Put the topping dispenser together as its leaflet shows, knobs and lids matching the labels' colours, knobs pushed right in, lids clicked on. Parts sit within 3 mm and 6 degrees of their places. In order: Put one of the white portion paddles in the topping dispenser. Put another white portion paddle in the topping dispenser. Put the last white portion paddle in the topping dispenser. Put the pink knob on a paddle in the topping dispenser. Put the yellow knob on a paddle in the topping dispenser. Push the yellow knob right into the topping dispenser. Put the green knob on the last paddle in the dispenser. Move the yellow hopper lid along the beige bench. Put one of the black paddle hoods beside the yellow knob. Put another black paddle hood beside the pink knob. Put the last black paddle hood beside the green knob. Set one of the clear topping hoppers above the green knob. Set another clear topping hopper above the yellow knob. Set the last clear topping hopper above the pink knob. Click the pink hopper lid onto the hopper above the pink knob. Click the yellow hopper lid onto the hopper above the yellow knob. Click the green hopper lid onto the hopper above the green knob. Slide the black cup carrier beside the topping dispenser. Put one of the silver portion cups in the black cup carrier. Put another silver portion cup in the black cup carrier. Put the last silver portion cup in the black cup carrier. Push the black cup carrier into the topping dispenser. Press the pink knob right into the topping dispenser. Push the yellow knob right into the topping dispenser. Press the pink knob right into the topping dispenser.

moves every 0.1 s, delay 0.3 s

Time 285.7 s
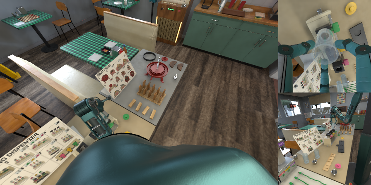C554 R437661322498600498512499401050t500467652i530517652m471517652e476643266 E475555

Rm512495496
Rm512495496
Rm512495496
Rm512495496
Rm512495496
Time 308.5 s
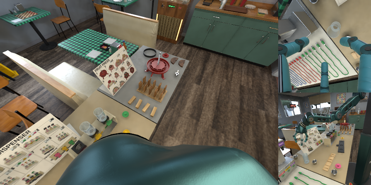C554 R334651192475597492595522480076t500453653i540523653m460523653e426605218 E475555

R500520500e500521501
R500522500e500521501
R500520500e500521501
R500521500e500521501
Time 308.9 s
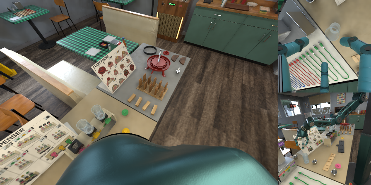C554 R334651192475597492595523479076t500453653i540523653m460523653e426605218 E475555

R500521500e500521501
R500521500e500521501
R500518500e500521501
R500513500e500520501
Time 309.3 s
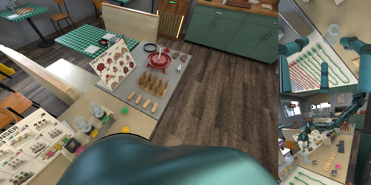C554 R334651192475597492595523479076t500453653i540523653m460523653e426605218 E475555

R500506500
hold
hold
hold
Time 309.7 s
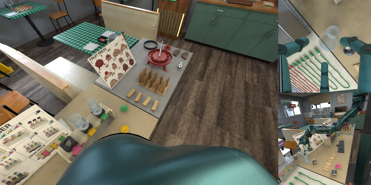C554 R334649191475597492595523479076t500453653i540523653m460523653e426605218 E475555

hold
R501504500
R501507500
R501511500
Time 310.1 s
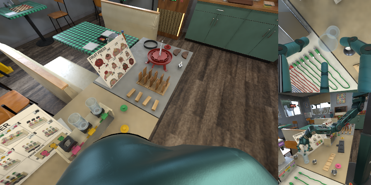C554 R334649191475597492595523479076t500453653i540523653m460523653e426604218 E475555

R500514501
R500515501
R500514501t500501500i499499500m501499500
R500513501
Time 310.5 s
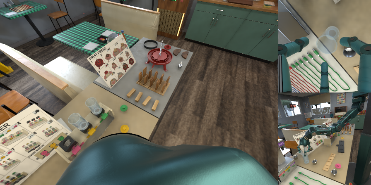C554 R334653192475597492595522480076t500453653i540523653m460523653e426605218 E475555

R500513501
R499511501t500501500
R499510501
R499508501
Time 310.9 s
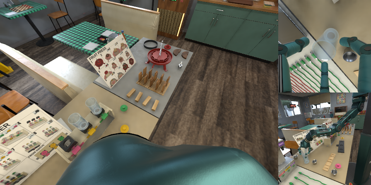C554 R334660192475597492595522480075t500454653i539523653m460523653e426606218 E475555

R500506500
R501503500
hold
hold
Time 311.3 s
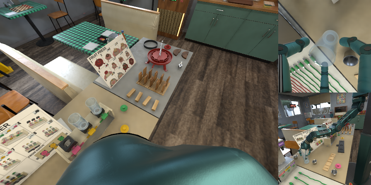C554 R334663192476597492595522479074t500455653i539522653m461523653e426605218 E475555

hold
R500500500t500506500i495497500m505497500
Rt500512500i490494500m510494500
Rt500512500i490494500m511494500
Rt500504499i495497499m505497499
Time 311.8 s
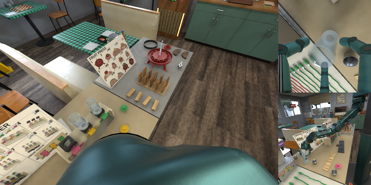C554 R334664192475597492595523479074t500455653i539522653m461523653e426605218 E475555

Rt500508498i490494497m510494497
Rt500511496i486492495m514492495
Rt500512496i486492495m514492495
hold
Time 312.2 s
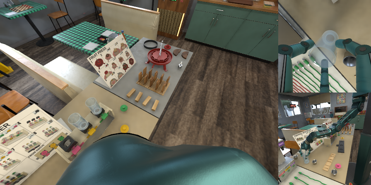C554 R334664192475597492595522479054t500465653i531518653m469518653e426605218 E475555

Rt500510497m514492495
Ri486492495
hold
R500498500
R500494500e500495501
R500488500e500488501
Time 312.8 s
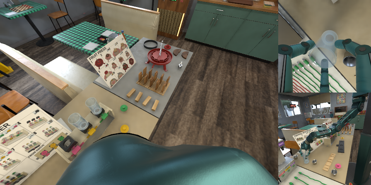C554 R334664192475597492595522479051t500467652i529517652m470517652e426605218 E475555

R500482500e500482501
R501477500e500481501
R501473500e501481501
R500476500e500480501
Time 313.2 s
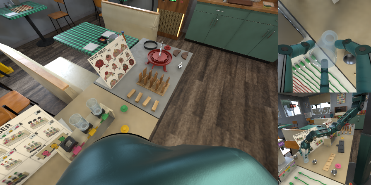C554 R334663192475597492595522479051t500467652i529517652m470517652e426606218 E475555

R500479500e500480501
R500481501e500480501
R500480500e500480501
R500481500e500480501
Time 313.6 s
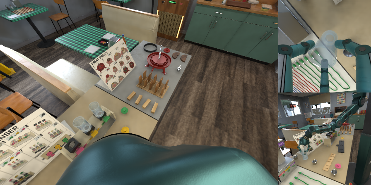C554 R334662192475597492595522479051t500467652i529517652m470517652e426605218 E475555

R500479500e500481501
R501480500e500481501
R501480500e500480501
R500481500e500479501
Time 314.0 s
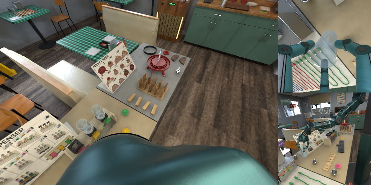C554 R334662192475597492595522479051t500467652i529517652m470517652e426606218 E475555

R500481500e500480501
R500480500e500481501
R500480500e500481501
R500481500e500481501
